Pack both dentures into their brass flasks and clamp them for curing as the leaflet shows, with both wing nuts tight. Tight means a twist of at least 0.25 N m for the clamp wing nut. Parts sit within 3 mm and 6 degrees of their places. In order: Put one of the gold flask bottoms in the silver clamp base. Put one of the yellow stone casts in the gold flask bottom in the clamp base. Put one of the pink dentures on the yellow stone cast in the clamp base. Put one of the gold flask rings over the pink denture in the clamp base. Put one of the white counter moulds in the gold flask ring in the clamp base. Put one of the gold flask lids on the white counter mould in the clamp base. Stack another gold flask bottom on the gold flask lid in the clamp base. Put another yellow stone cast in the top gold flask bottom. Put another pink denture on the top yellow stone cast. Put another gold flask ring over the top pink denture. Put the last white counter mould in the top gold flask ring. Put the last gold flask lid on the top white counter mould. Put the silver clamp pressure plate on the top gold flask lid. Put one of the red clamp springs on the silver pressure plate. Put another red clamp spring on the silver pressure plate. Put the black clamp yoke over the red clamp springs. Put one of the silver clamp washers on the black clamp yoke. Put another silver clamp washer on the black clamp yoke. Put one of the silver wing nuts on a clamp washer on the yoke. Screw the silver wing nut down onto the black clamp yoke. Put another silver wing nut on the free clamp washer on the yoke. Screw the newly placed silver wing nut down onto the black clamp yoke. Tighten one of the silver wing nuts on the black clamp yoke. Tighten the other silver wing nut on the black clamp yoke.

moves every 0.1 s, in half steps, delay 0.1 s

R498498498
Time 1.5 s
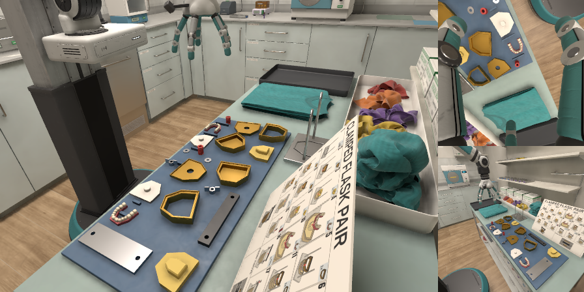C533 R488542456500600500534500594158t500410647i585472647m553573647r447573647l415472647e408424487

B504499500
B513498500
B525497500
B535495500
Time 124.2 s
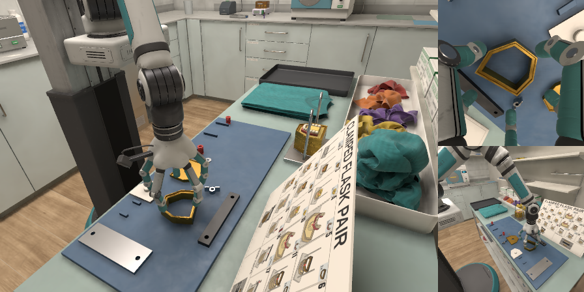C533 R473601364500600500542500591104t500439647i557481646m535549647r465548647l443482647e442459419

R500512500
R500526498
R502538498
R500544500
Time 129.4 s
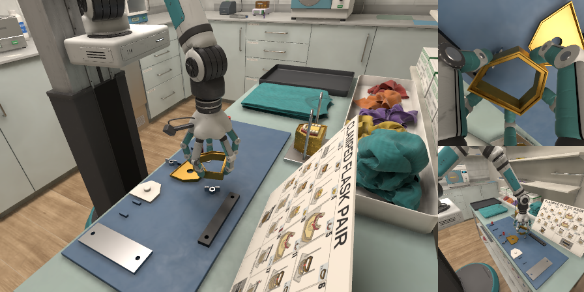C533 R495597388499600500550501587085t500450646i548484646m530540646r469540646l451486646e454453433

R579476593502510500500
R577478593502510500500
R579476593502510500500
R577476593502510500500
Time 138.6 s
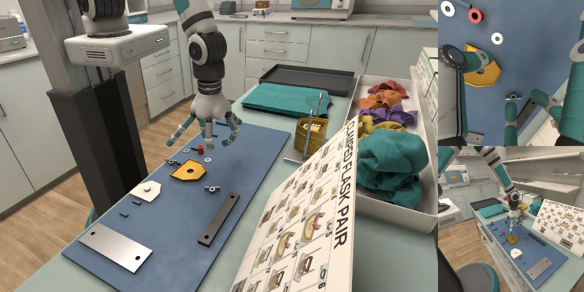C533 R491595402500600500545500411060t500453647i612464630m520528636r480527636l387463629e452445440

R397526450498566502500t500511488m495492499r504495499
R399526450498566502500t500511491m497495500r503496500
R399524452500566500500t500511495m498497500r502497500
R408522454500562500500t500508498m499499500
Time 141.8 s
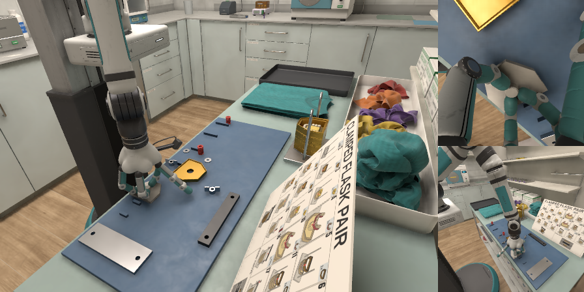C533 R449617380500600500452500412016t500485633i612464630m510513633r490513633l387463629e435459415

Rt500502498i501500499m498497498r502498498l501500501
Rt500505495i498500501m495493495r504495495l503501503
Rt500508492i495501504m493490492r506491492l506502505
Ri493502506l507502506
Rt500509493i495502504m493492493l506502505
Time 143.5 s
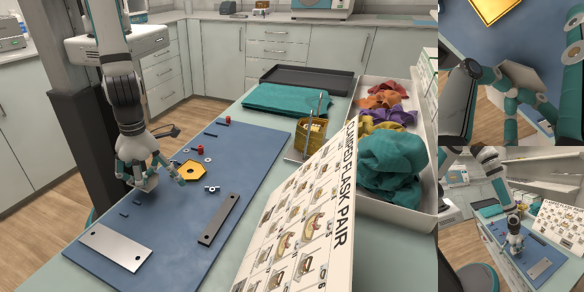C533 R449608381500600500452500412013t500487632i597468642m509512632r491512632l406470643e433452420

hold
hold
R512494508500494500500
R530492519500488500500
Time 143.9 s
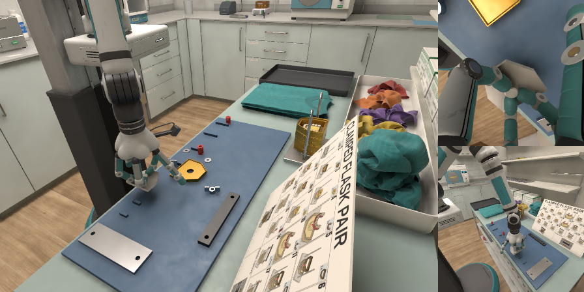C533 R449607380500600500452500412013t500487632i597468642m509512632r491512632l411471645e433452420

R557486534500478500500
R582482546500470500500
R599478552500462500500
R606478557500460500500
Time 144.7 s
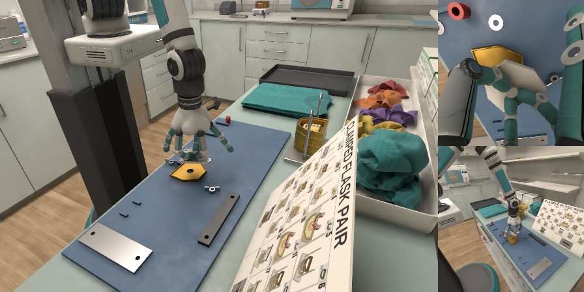C533 R484600399500600499496499400013t500487632i597468642m509512632r491512632l411471645e451448436

R608478557500460498500
R607478559500458500500
R607476559502458500500
R608476557502460498500
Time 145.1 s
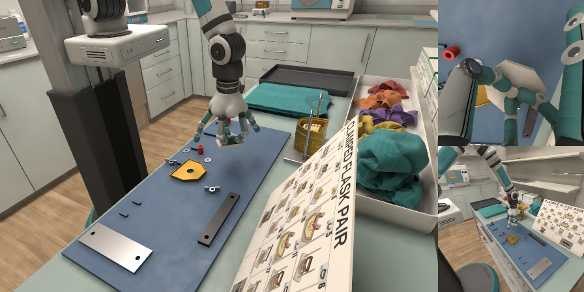C533 R508596411500600499527499404013t500487632i597468642m509512632r491512632l411471645e461449445

R606478555500460498500
R606478557500460500500
R608478557500458500500
R609480551500458498500
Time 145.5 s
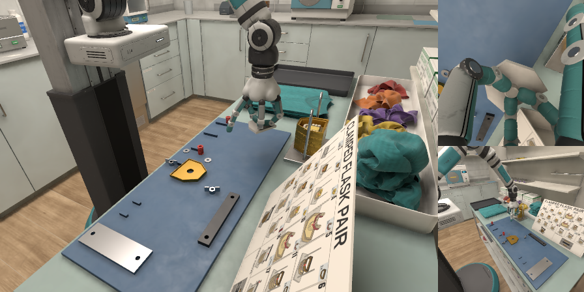C533 R531591424500600499554499416013t500487632i597468642m509512632r491512632l411471645e469453454

R612486534500458498500
R613494515502456500500
R601502495502460500500
R582508480500468498500
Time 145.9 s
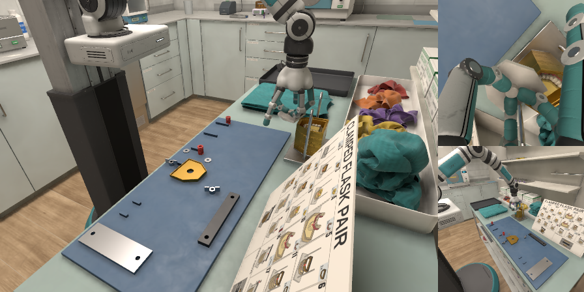C533 R556588431500600499578500438013t500487632i597468642m509512632r491512632l411471645e479464459

R553508478500480498500
R529504482500488498500
R512500490m492493494r508494494
hold
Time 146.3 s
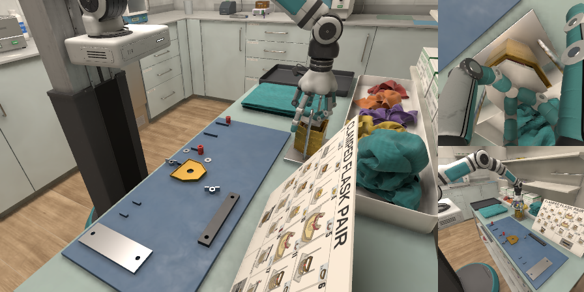C533 R569590428500600499588500452013t500487632i597468642m509512632r491512632l411471645e485476457

hold
hold
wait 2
R497496496
hold
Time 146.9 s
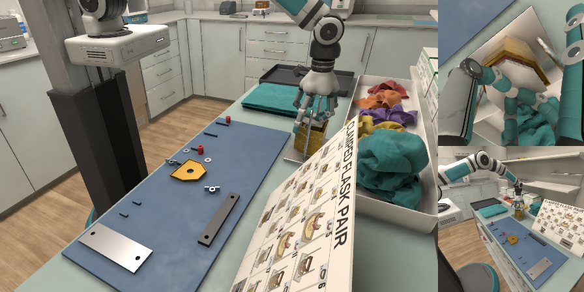C533 R570591427500600499588499453013t500487632i597468642m509512633r491512632l411471645e485477457

hold
hold
R498504498494500489500
R498508498490498480500
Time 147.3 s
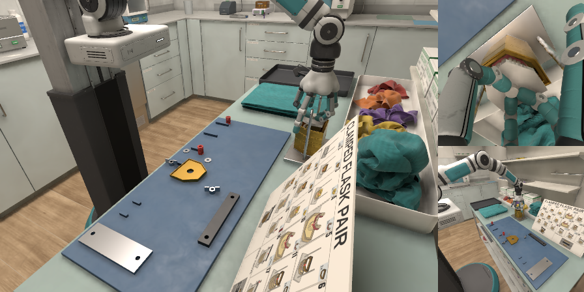C533 R570590427500600499588499453013t500487632i597468642m509512633r491512632l411471645e485477457

R496512501493498485500
R496514501
R494512501
R492504501
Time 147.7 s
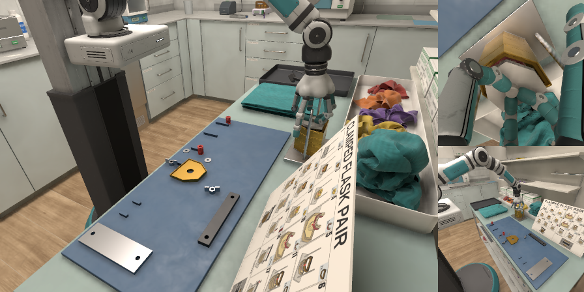C533 R570593427510599494588489454013t500487632i597468642m509512633r491512632l411471645e484473458

R494500501503502506500
R498500498506500511500
R500502498506500511500
R500502498506500509500
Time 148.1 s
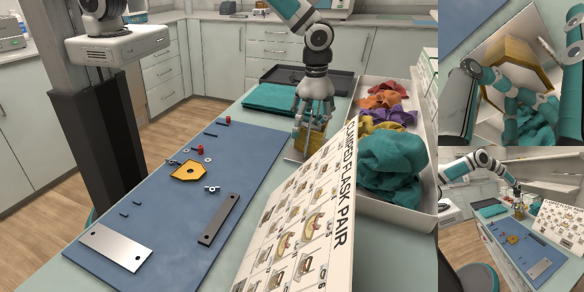C533 R569594427506600496588493453013t500487632i597468642m509513633r491513633l411471645e485475457

R500504498
R500508498
hold
hold
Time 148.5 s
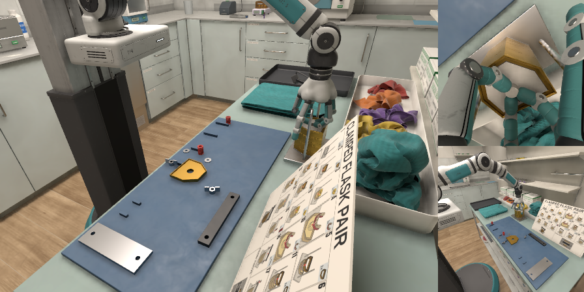C533 R569596427502600499588498453013t500487632i597468642m509513633r491513633l411471645e486479456

hold
Rt500504497m496496496r504496497
R498496498t500500501m500499500r500499500
Rt500499500m500501500r500501500
Rm500501500r500501500
Rt500499499m500501499r500501499
R498496498t500499499m500501499r499501499
R498486498t500495499i501500499m503504499r497504499l498500499
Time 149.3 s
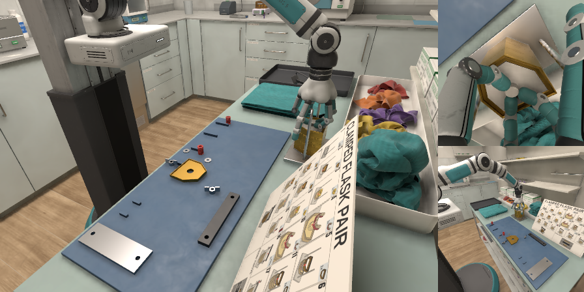C533 R570596427502600499588498453017t500485632i597468642m510514633r490514633l411471645e486479456

R498476500t500492500i508497494m504506500r496506500l488496493
R498470500t500493501i510497493m503504500r497504500l484495490
R498472500i511497492m501502500l484495490
R498482498t500499500i509497492l488496491
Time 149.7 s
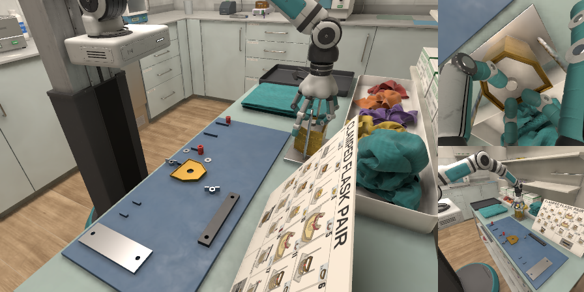C533 R570592427502600499588498453029t500478632i602467638m514518633r487518632l402468641e485477457

Rl491497493
Rl494498495
hold
Rt500500501i505499496
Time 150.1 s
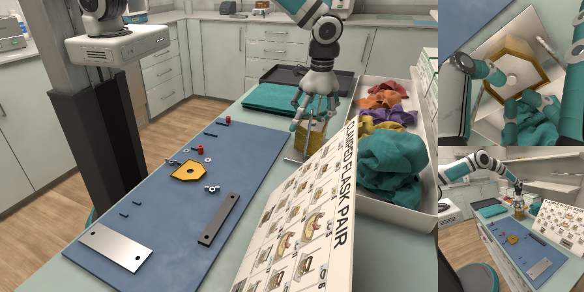C533 R570590427502600499588498453030t500477632i607465634m513519633r486519632l388464630e485476457

Rt500492507i502500499m504506507r496506507l503501503
Rt500474515i493502505m517523516r484523516l512504510
Rt500451516i482506511m530541516r470541516l521507514
Rt500443508i478507512m531543508r469543508l523508514
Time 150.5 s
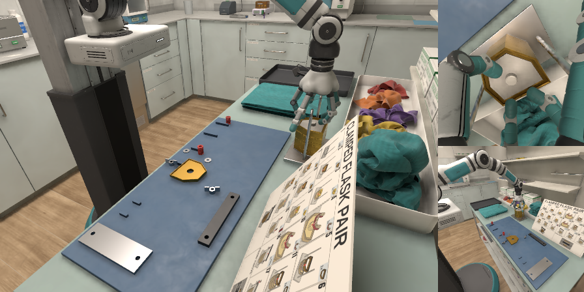C533 R570590427502600499588498453059t500462643i605466636m522531644r478530644l393465635e485476457

Ri484505509m525535499r474535499l517506509
Rt500477496l509503504
hold
Rt500497499
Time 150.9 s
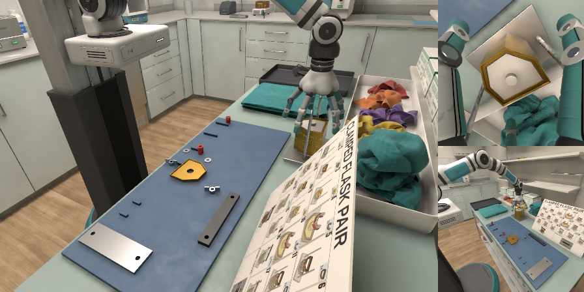C533 R570590427502600499588498453158t500411647i587472646m551571647r448571647l414472646e485476457

hold
R496494499t500506500i498501500m500499500r501499500l502500500
R491482498t500511500i494502500m497496500r503496500l505501500
R483468495t500512500i492503500m495493500r505493500l508502500
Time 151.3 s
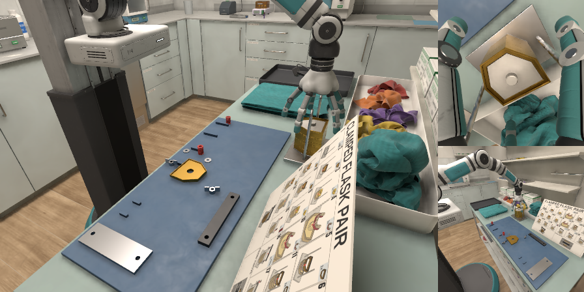C533 R569589427502600499588498453158t500413647i585472647m552572647r448572647l416473647e485476457

R450466485t500509500i490503500m494492500r506492500l510503500
R416474473500502500500t500506500i490503500m494492500r506492500l510503500
R388490466500506500500t500505500i491503500m494491500r506491500l510504500
R377506462500516500500t500504499i491503499m494491499r506491499l510504499
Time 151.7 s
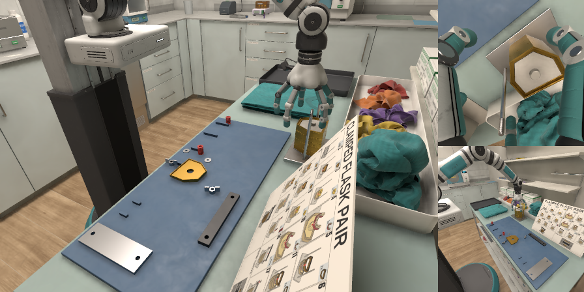C533 R557584423502600498588497452136t500425647i573476647m545562647r455562647l427476647e479465456

R375516463502536502500t500504500i491503500m494492500r506491500l511504500
R377522464502554502500t500505500i490503500m494492500r507491500l511503500
R384526467502572502500t500507500i496501500m497496500r503496500l505501500
R390528468502582502500t500508500i497501500m497496500r503496500l505501500
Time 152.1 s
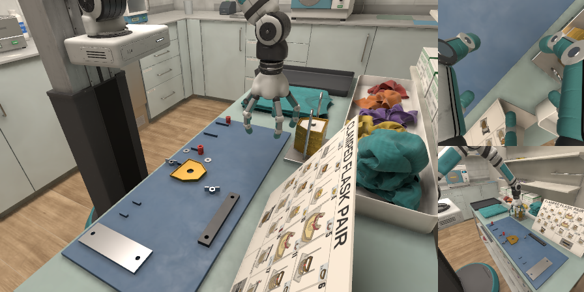C533 R530588415502600499569498428116t500431647i562480647m538552647r462552647l439480647e468453451

R394528467500588502500t500508500i496501500m498497500l502501500
R394526467500588500500t500498500m497496500r503496500l505502500
R394526469502588500500t500504500i487504499m492489499r508489499l513504499
R392528469502588502500t500499500i499500500m500499500r501500500l501500500
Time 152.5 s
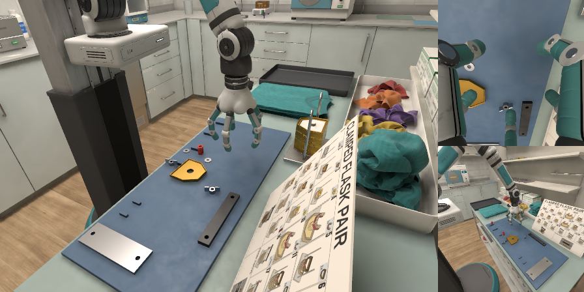C533 R508594408501600499511499401106t500436647i558481647m535549647r465548647l443482647e460449445

R394528469500588502500i500500499m501501500r499502500
R397526471500586502500t500501500i505499500m504505500l493498500
R407524473500578502500r498503500l496499500
R423520478500566502500
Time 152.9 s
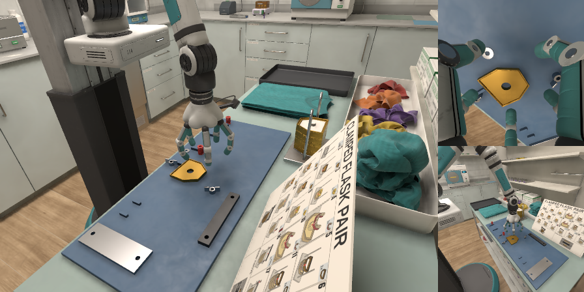C533 R485600402500600500448500415104t500438647i557481647m535548647r465548647l444482646e453448438

R444514484500546500500
R466508492498528500500t500501500
R485502497498512500500
hold
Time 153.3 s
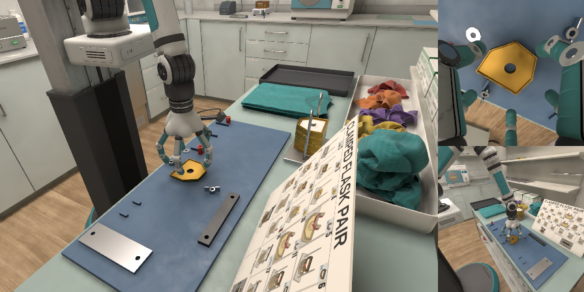C533 R475603399500600500425500434105t500439647i558481647m536549646r465549647l443481646e448448433

R498498500
R498498500500500500500
hold
R498500500
R501514504
R501528506
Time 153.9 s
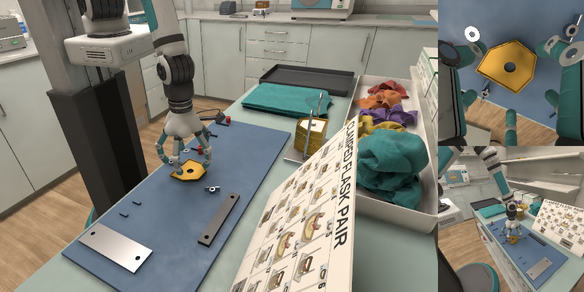C533 R475603399500600500424500435104t500439647i558481647m536549646r465549647l443481646e448448432

R501540504
R500542502
R498534502
R498520502t500501500i498500500m499499500r501498500l502501500
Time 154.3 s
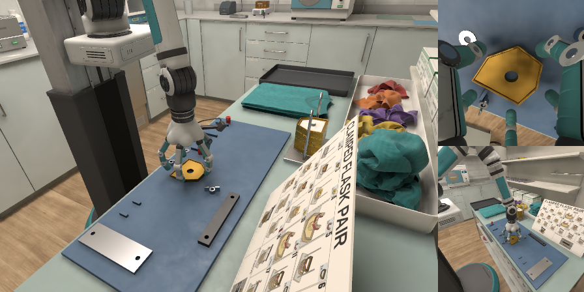C533 R475611399500600500424500435104t500439647i558481647m536549646r465549647l443481646e451454429

R498508500t500505500i495501500m497496500r503496500l505502500
R498504500
Rt500505500i495502500m497496500r503496500l505501500
Rt500505500i495502500m497496500r503496500l505501500
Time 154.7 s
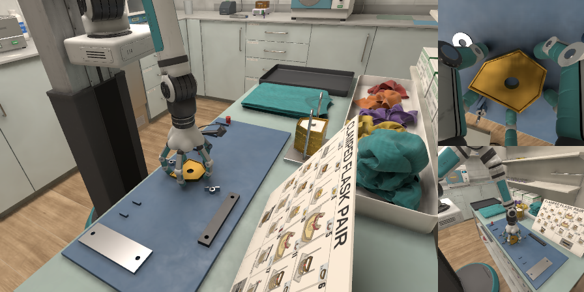C533 R475615399500600500424500435098t500443647i554482647m534546646r467546647l446483646e452457428

Rt500505500i495502500m497496500r500499500l505501500
Rt500505500i495502500m497496500l499500500
Rt500500499i500500499m497496500r500501500l499500500
Rt500505499i493502499m496495499r505494499l508502499
Rt500514497i482506496m489485496r514483496l522506496
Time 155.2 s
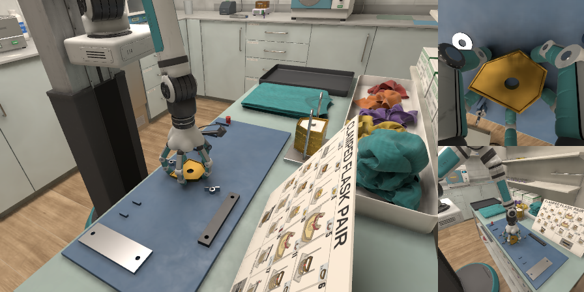C533 R475615399500600500424500435091t500447647i550484646m531542647r467545647l447483647e452457428

Rt500523495i471510492m482476492r520473492l533510491
Rt500524493i469510490m481474490r521473490l533509490
Rm480475490r521477491l531505490
Rr523483492l531503491
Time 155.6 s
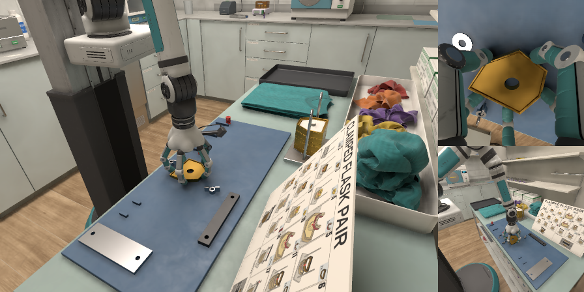C533 R475615399500600500424500435084t500450646i548484646m531540646r466536646l451488646e452457428

Rt500522494i469509490r525485492l531501491
Rr525486492l532501491
Rm479475490r526486492l532500491
hold
R498496500m478476490r527487492l532498491
R498492500
R498486500r528488492l533497490
R498478500
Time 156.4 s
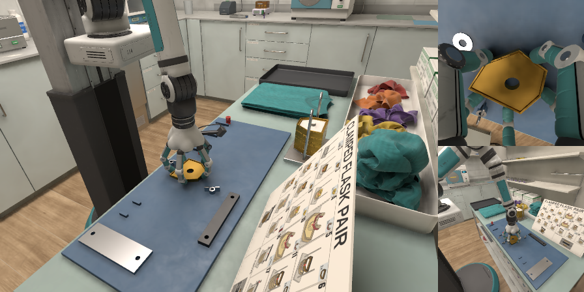C533 R475614399500600500424500435084t500450646i548484646m531540646r467537646l451488646e452457428

R498470500r529488492l533495491
R498466500
R498460500m477477490r530489491l533494490
R498464502
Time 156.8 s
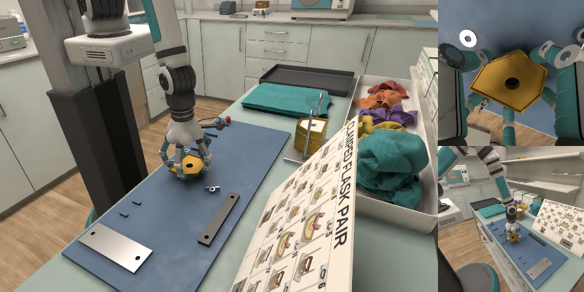C533 R475609399500600500424500435084t500450646i548484646m531540646r468537646l451488646e450453430

R500474502m476478490r530490491l533493490
R500486502
Rm475478490r531490491l533491490
R498496500
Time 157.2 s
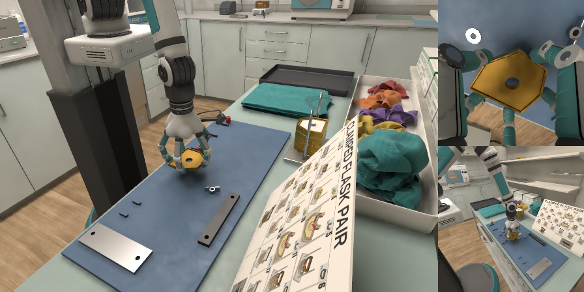C533 R475605399500600500424500435084t500450646i549484646m531540646r468538646l451488646e449449432

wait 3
R498496502
hold
Rm474479489r531491491l533490490
R500496502
hold
hold
R507492507500486500500
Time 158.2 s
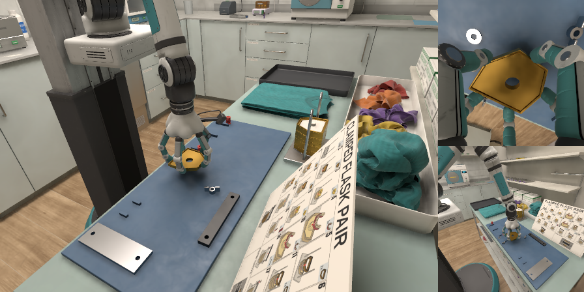C533 R475605400500600500424500435084t500450646i549484646m531541646r468538646l451487646e449449432

R521486512500470500500
R543480524500446500500
R559474534500426500500
R571468540498410500500
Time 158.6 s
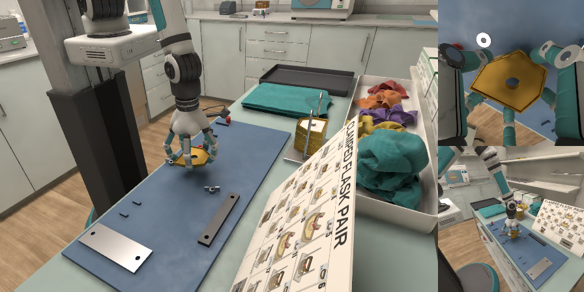C533 R480603402500600500441500419084t500450646i549484646m531541646r468538646l451487646e451448435

R575466541498404498500
R577468542500402498500
R577468542500402500500
R577468542500402500500
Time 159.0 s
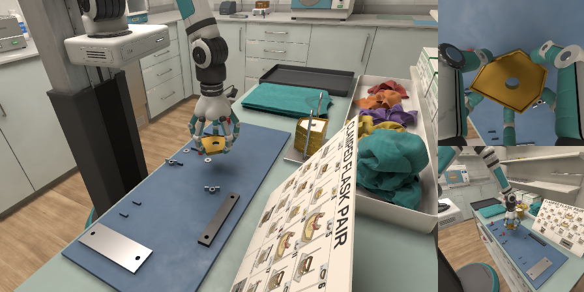C533 R496597411500600499507499400084t500450646i549484646m531541646r468538646l451487646e456446444

R575468543500402500500
R575468541500402500500
R577466540498402500500
R577466542498402498500
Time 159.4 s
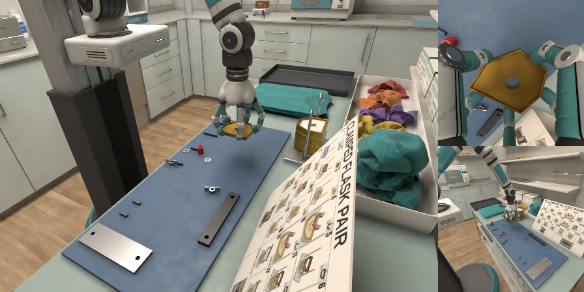C533 R513591420500600499572499431084t500450646i549484646m531541646r468538646l451487646e461446451

R575468543500402500500
R575468541500402500500m473479489
R577468540498402500500
R580470538498404500500
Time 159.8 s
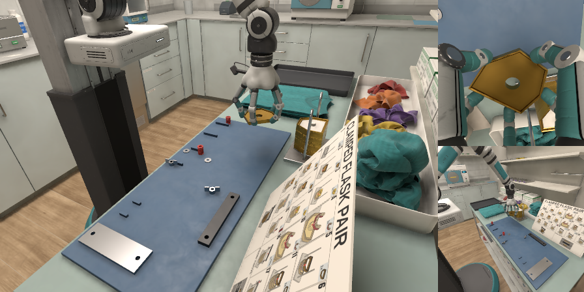C533 R530585429501600498600499497084t500450646i549484646m531541646r468538646l451487646e466447458

R587476530498408500500
R601492505500426500500
R609510483500450500500
R599522465500474498500
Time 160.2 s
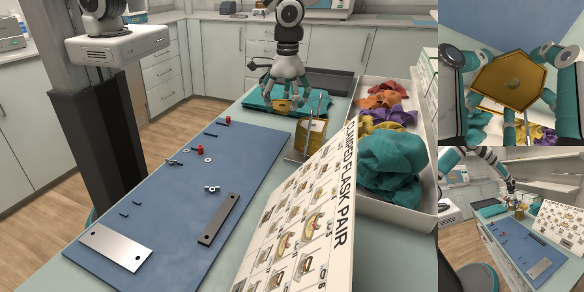C533 R550581435501600498581500559085t500450646i549484646m531541646r468538646l451487646e474455461

R580524462
R553516468500500498500
R531508480
R512500490
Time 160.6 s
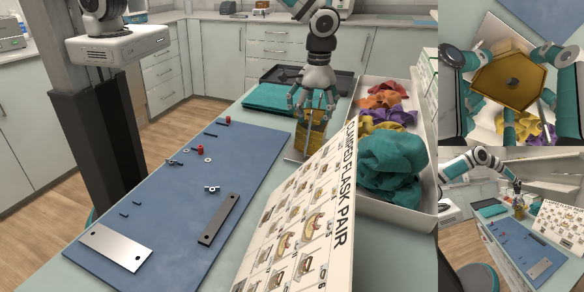C533 R568587428501600498573501568085t500450646i549484646m530541646r468538646l451487646e484472458

R501496496
hold
hold
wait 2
R498494498
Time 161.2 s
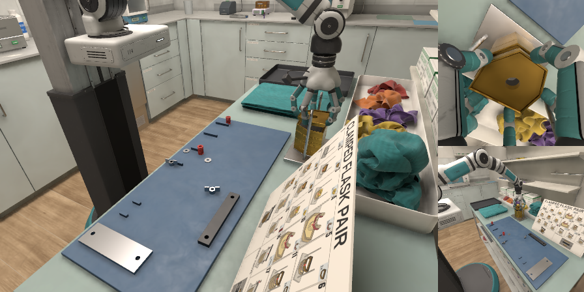C533 R570587427502600498574500568085t500450646i549484646m530541646r468538646l451487646e485475457

R497494496
hold
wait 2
R496500501494498491500
R494504503490498481500
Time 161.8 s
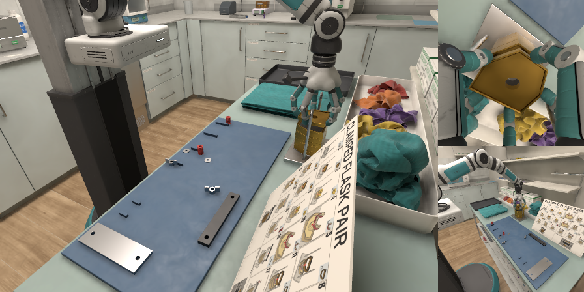C533 R570587426502600498574500568085t500450646i549484646m530541646r468538646l451487646e485475457

R494508503493498485500
R494510501
R494508501
R494500501500500502500
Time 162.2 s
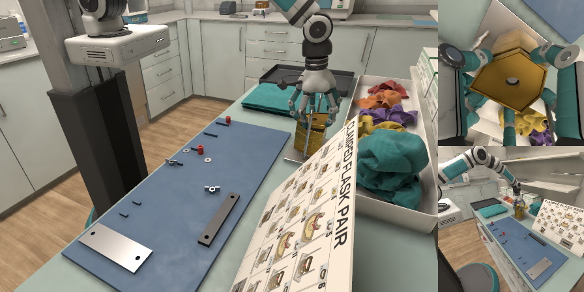C533 R570590427511599493573497569085t500450646i549484646m530541646r468539646l451487646e483470458

R494498501503500506500
R498500500506500509500
R500502500506500511500t500521494i467509489
R500502500506500509500
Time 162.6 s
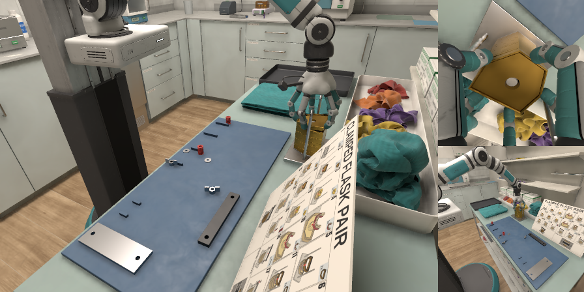C533 R570591427507600495573498569085t500450646i549484646m530541646r468539646l451487646e484473458

R500500498503500506500
R500500498
Rt500522494i469509490
hold
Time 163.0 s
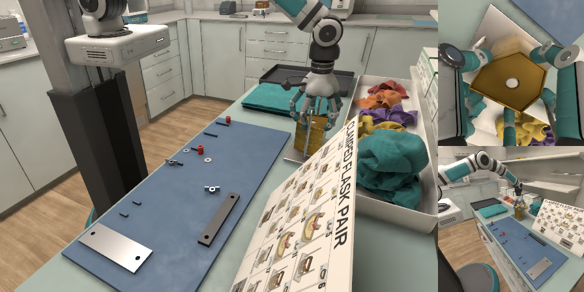C533 R570592427502600498573500569085t500450646i548484646m530541646r468539646l451486646e485477457

hold
R498500498t500511498i483505497m487488497r513491497l518496497
R498498498t500499500i499500500m500500501r500500501l500500501
Ri501500500m500501500r500501500l499500500
Rm500501500
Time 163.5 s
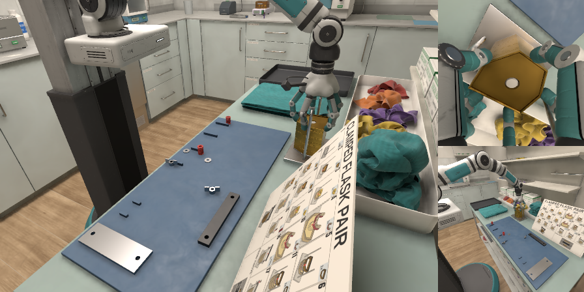C533 R570592427502600498573500569086t500449646i549484646m531541647r467538646l450486647e485477457

Rt500500499m500501499r501501499l500499499
R498494500t500499500i501500500m500501500r501502500
R498486500t500495500i504498500m502504500r498505500l496497500
R498476498t500492500i507497500m504506500r498509500l493495500
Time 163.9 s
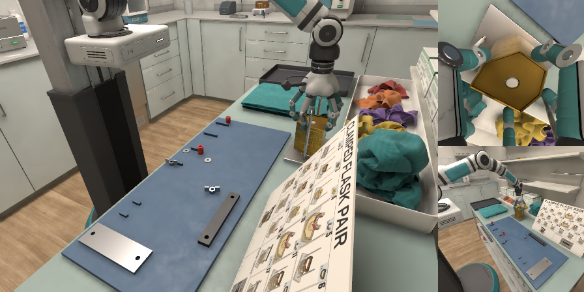C533 R570591427502600498573500569090t500447646i551483646m532543646r466540646l448486646e485477457

R498470498t500493500i506498500m503505500r498508500l494496500
R498470498t500497500i503499500r500505500l497497500
R498472500m500501500l500499500
R498476500
